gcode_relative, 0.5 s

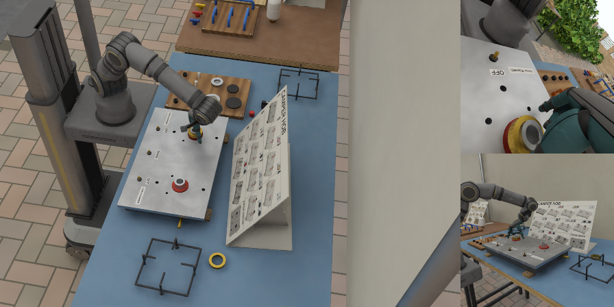R 390 -127 61, 0 0 -100, -50 87 0, 61, tips 13 -9 104, 14 88 104, 5 41 76. Base. Camera 656 -1205 1229, -9 65 -76, 99 17 3

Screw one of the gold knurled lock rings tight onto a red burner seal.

G91 G1 X0.0 Y-2.0 Z1.5 A-0.4 B0.0 C0.0 S49.1
M100 (thumb) -0.3 9.2 0.7
M100 (index) -0.5 -10.4 1.0
M100 (middle) 0.1 0.0 -4.9
M100 (base) 0.0 -0.3 0.0
